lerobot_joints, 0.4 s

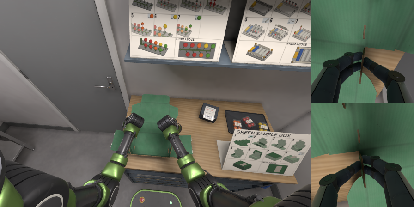R joints -27 9 79 -36 -90 -58, 534 -61 944, 28 14 -95, -4 99 13, 0, tips 0 -8 143, 12 6 146, -12 6 145. L joints -11 3 87 -35 -82 -71, 534 184 944, 28 -14 -95, 3 99 -14, 0, tips 0 8 143, 12 -6 145, -12 -6 146. Torso joints 835. Base. Head 5 53. Camera 103 6 1833, 60 5 -80, 8 -100 0
{"right_j1.pos": -27.1, "right_j2.pos": 9.0, "right_j3.pos": 79.3, "right_j4.pos": -35.5, "right_j5.pos": -90.3, "right_j6.pos": -57.8, "right_grip.pos": 0, "right_thumb_x.pos": 0.0, "right_thumb_y.pos": -7.8, "right_thumb_z.pos": 143.3, "right_index_x.pos": 11.5, "right_index_y.pos": 5.6, "right_index_z.pos": 145.6, "right_middle_x.pos": -11.5, "right_middle_y.pos": 5.8, "right_middle_z.pos": 145.5, "left_j1.pos": -11.0, "left_j2.pos": 2.8, "left_j3.pos": 87.0, "left_j4.pos": -34.7, "left_j5.pos": -82.4, "left_j6.pos": -71.5, "left_grip.pos": 0, "left_thumb_x.pos": 0.0, "left_thumb_y.pos": 7.7, "left_thumb_z.pos": 143.5, "left_index_x.pos": 11.5, "left_index_y.pos": -5.8, "left_index_z.pos": 145.3, "left_middle_x.pos": -11.5, "left_middle_y.pos": -5.9, "left_middle_z.pos": 145.8, "t1.pos": 835.2, "forward.pos": 0.0, "left.pos": 0.0, "turn_left.pos": 0.0, "pan.pos": 4.8, "tilt.pos": 53.3}

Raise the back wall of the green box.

{"right_j1.pos": -28.9, "right_j2.pos": 5.7, "right_j3.pos": 78.1, "right_j4.pos": -35.3, "right_j5.pos": -88.0, "right_j6.pos": -54.0, "right_grip.pos": 0, "right_thumb_x.pos": 0.0, "right_thumb_y.pos": 12.8, "right_thumb_z.pos": 131.2, "right_index_x.pos": 11.5, "right_index_y.pos": -12.6, "right_index_z.pos": 136.2, "right_middle_x.pos": -11.5, "right_middle_y.pos": -11.4, "right_middle_z.pos": 136.7, "left_j1.pos": -11.9, "left_j2.pos": -0.9, "left_j3.pos": 85.7, "left_j4.pos": -35.1, "left_j5.pos": -79.2, "left_j6.pos": -68.3, "left_grip.pos": 0, "left_thumb_x.pos": 0.0, "left_thumb_y.pos": -12.8, "left_thumb_z.pos": 131.4, "left_index_x.pos": 11.5, "left_index_y.pos": 10.4, "left_index_z.pos": 136.6, "left_middle_x.pos": -11.5, "left_middle_y.pos": 12.6, "left_middle_z.pos": 136.5, "t1.pos": 833.4, "forward.pos": 0.0, "left.pos": 0.0, "turn_left.pos": 0.0, "pan.pos": 4.8, "tilt.pos": 53.3}
